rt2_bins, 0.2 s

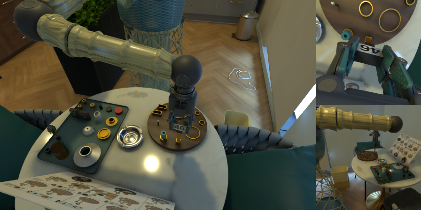R 789 -74 904, 0 0 -100, 51 86 0, 45. Camera 1170 -229 1431, -68 13 -72, 22 98 -3

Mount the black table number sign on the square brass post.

0 128 128 124 128 128 128 174
